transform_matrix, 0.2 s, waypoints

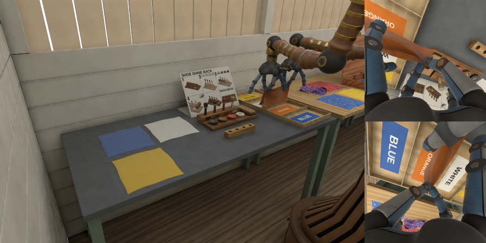R 594 -82 184, 0 1 -100, 94 -34 0, 0, tips 0 6 175, 129 0 171, 0 25 178, -115 0 177. L 599 111 182, -1 1 -100, -95 31 1, 0, tips 0 6 179, 116 0 177, 0 -14 179, -116 0 177. Base. Camera -357 1295 640, 78 -46 -42, -51 -86 -1
right matrix: 0.345 0.939 -0.002 0.594 0.939 -0.345 0.008 -0.082 0.007 -0.005 -1.000 0.184; gripper: 0.000; thumb: 0.000 0.006 0.175; index: 0.129 0.000 0.171; middle: 0.000 0.025 0.178; ring: -0.115 0.000 0.177
left matrix: -0.311 -0.951 -0.006 0.599 -0.951 0.311 0.005 0.111 -0.003 0.008 -1.000 0.182; gripper: 0.000; thumb: 0.000 0.006 0.179; index: 0.116 0.000 0.177; middle: 0.000 -0.014 0.179; ring: -0.116 0.000 0.177
base: 0.000 0.000 0.000

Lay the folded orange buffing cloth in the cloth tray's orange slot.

right matrix: 0.346 0.938 0.000 0.606 0.938 -0.346 0.005 -0.102 0.004 -0.002 -1.000 0.184; gripper: 0.001; thumb: 0.000 0.015 0.170; index: 0.129 0.000 0.170; middle: 0.000 0.005 0.166; ring: -0.116 0.000 0.177
left matrix: -0.312 -0.950 -0.015 0.611 -0.950 0.312 0.004 0.091 0.001 0.016 -1.000 0.181; thumb: 0.000 -0.005 0.173; middle: 0.000 0.000 0.170; ring: -0.116 0.000 0.176
base: 0.000 -0.001 0.000
